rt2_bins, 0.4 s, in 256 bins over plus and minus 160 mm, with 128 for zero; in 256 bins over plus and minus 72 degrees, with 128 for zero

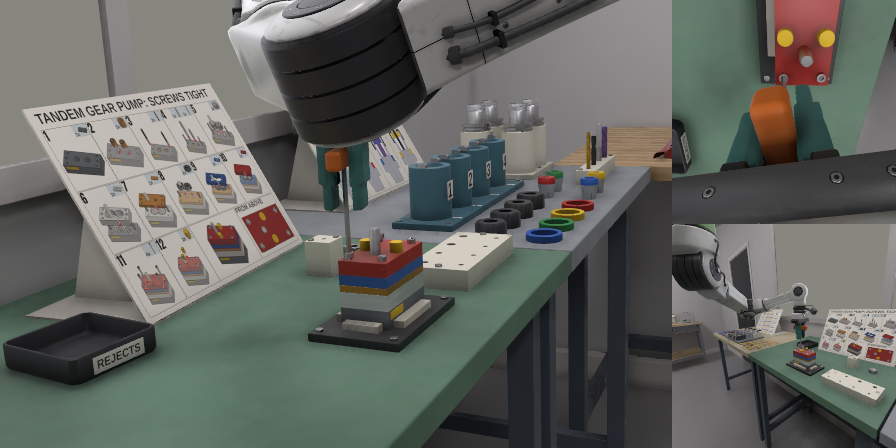R 690 -201 995, 0 0 -100, -98 20 0, 21. Base. Camera 612 724 1169, 10 -97 -21, -99 -8 -6

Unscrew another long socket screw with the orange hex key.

0 128 128 136 128 128 96 255 128 128 128
